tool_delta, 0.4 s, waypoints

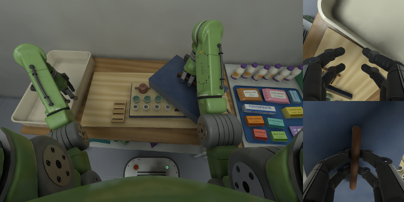R 181 546 399, 0 100 -1, -64 -1 -77, 0, tips 18 -4 147, 18 8 147, -18 6 146, -18 -6 146. L -400 585 342, 0 100 0, -50 0 87, 32, tips 18 24 146, 18 -24 146, -18 -24 147, -18 24 146. Base. Head 0 62. Camera 747, 0 88 47, 100 0 0

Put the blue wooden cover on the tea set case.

R435558499499499436500t500505498i500493497m500496499r500503499 L500500500500500500499t500500500i500500500m500500500r500499500 B500500500 E501500
